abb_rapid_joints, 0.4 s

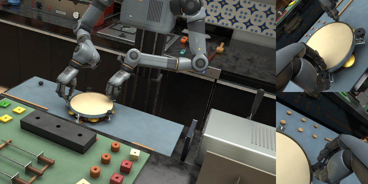R joints -1 33 -34 109 -6 -72 68, 498 -232 83, -1 2 -100, 92 -40 -1, 19, tips 16 30 123, 25 66 125, 6 64 125, -14 43 56. L joints 10 27 -70 113 -13 -70 59, 374 -39 79, -1 0 -100, -93 36 1, 25, tips 17 -26 124, 25 -67 125, 6 -67 124, -13 -41 67. Torso joints 939. Base. Camera 1590 374 815, -85 -20 -48, -30 94 14
T_ROB_R: MoveAbsJ [-0.7,33.3,-34.0,109.0,-6.2,-72.0,67.8], vmax, fine, tool0;
T_ROB_R: g_MoveTo 18.8;
T_ROB_R: Set_thumb [15.6,29.8,123.4];
T_ROB_R: Set_index [25.2,65.8,124.6];
T_ROB_R: Set_middle [5.6,64.4,124.6];
T_ROB_R: Set_ring [-13.5,42.6,56.5];
T_ROB_L: MoveAbsJ [10.3,26.8,-70.2,112.9,-12.5,-69.8,59.2], vmax, fine, tool0;
T_ROB_L: g_MoveTo 25.3;
T_ROB_L: Set_thumb [16.6,-25.5,123.5];
T_ROB_L: Set_index [25.4,-67.3,124.6];
T_ROB_L: Set_middle [5.6,-67.2,124.5];
T_ROB_L: Set_ring [-13.1,-40.5,66.9];
Set_torso [939.3];
Set_base [0.0,0.0,0.0];

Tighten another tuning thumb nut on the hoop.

T_ROB_R: MoveAbsJ [-0.4,41.7,-35.3,111.0,3.3,-60.8,55.5], vmax, fine, tool0;
T_ROB_R: g_MoveTo 26.1;
T_ROB_R: Set_thumb [16.1,25.3,123.6];
T_ROB_R: Set_index [25.3,69.9,124.4];
T_ROB_R: Set_middle [5.6,68.1,124.4];
T_ROB_R: Set_ring [-13.5,41.4,57.2];
T_ROB_L: MoveAbsJ [17.4,34.2,-72.6,115.8,0.8,-59.0,44.6], vmax, fine, tool0;
T_ROB_L: g_MoveTo 18.3;
T_ROB_L: Set_thumb [16.7,-30.3,122.7];
T_ROB_L: Set_index [25.1,-63.5,124.1];
T_ROB_L: Set_middle [5.6,-63.6,124.1];
T_ROB_L: Set_ring [-13.1,-40.5,65.9];
